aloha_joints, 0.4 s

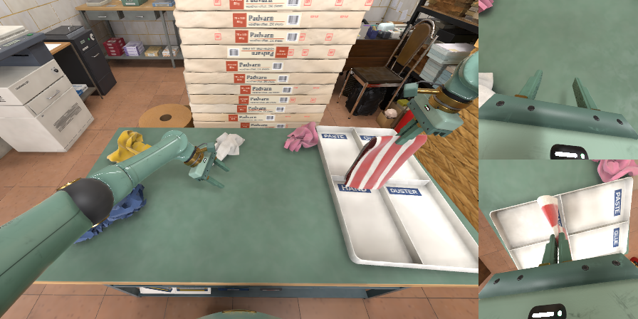R joints 71 59 -56 72 118 -113 -40, 528 -454 1099, 12 13 -98, 99 -7 11, 5. L joints 58 14 -64 41 122 -76 -80, 548 59 893, -5 -68 -73, -95 26 -17, 60. Torso joints 432. Base. Head 0 48. Camera 116 0 1468, 67 0 -74, 0 -100 0
[1.007, 0.238, -1.124, 0.713, 2.126, -1.329, -1.398, 0.55, 1.244, 1.025, -0.975, 1.259, 2.057, -1.971, -0.700, 0.04, 0.432, 0.000, 0.000, 0.000, 0.001, 0.836]

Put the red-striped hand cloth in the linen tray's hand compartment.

[1.007, 0.237, -1.123, 0.712, 2.127, -1.329, -1.398, 0.55, 1.201, 1.029, -0.960, 1.272, 2.006, -1.899, -0.740, 0.03, 0.432, 0.000, 0.000, 0.000, 0.000, 0.836]
